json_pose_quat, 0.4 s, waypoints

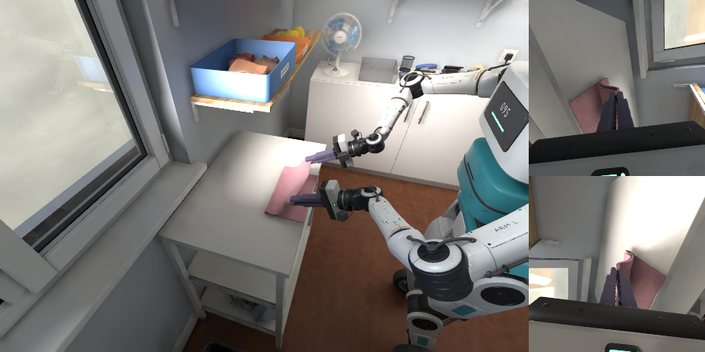R 623 -117 875, 89 15 -43, -42 -7 -90, 5. L 618 125 878, 90 -9 -43, 42 -4 90, 5. Base. Camera 485 739 1545, 28 -70 -66, -94 -35 -2
{"right": {"position": [0.623, -0.117, 0.875], "rotation": [0.407, -0.644, 0.548, -0.345], "gripper": 0.005}, "left": {"position": [0.618, 0.125, 0.878], "rotation": [0.398, 0.628, 0.565, 0.358], "gripper": 0.005}, "base": [0.000, 0.000, 0.000]}

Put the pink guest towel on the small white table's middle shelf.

{"right": {"position": [0.612, -0.116, 0.853], "rotation": [0.393, -0.653, 0.554, -0.335], "gripper": 0.004}, "left": {"position": [0.606, 0.126, 0.856], "rotation": [0.383, 0.637, 0.573, 0.345], "gripper": 0.000}}
